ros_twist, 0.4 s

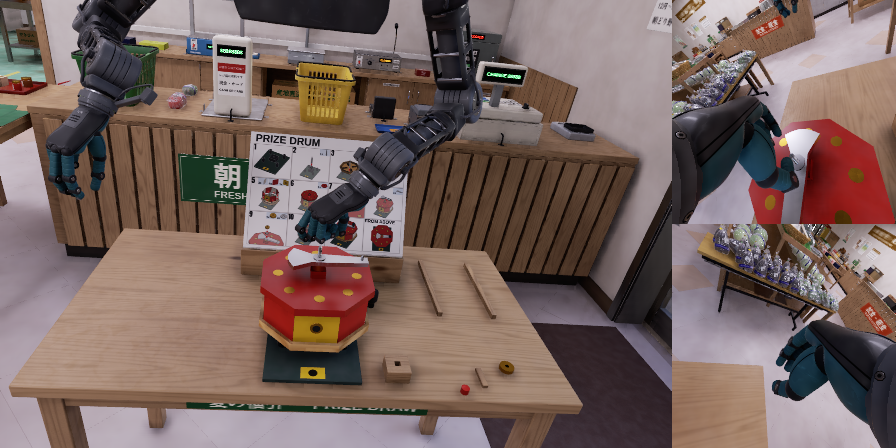R 387 -342 1142, 0 0 -100, 92 -38 0, 22, tips 15 29 124, 24 66 126, 7 65 125, -10 41 66. L 298 83 1038, -8 -12 -99, -60 80 -4, 22, tips 17 -21 107, 17 -73 107, 6 -43 74, -10 -40 66. Base. Camera 1110 122 1516, -88 -1 -47, -7 99 10

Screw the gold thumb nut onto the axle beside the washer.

right_twist: {linear: {x: 0.000, y: 0.000, z: 0.000}, angular: {x: 0.00, y: 0.00, z: 0.00}}
right_gripper: {position: 0.022}
right_thumb: {thumb_x: 0.000, thumb_y: 0.000, thumb_z: 0.000}
right_index: {index_x: 0.000, index_y: 0.000, index_z: 0.000}
right_middle: {middle_x: 0.000, middle_y: 0.000, middle_z: 0.000}
right_ring: {ring_x: 0.000, ring_y: 0.000, ring_z: 0.000}
left_twist: {linear: {x: -0.001, y: -0.001, z: 0.009}, angular: {x: 0.00, y: 0.00, z: 0.00}}
left_gripper: {position: 0.022}
left_thumb: {thumb_x: 0.000, thumb_y: 0.001, thumb_z: 0.003}
left_index: {index_x: -0.002, index_y: -0.001, index_z: 0.008}
left_middle: {middle_x: 0.000, middle_y: 0.000, middle_z: 0.000}
left_ring: {ring_x: 0.000, ring_y: 0.000, ring_z: 0.000}
cmd_vel: {linear: {x: 0.000, y: 0.000}, angular: {z: 0.000}}
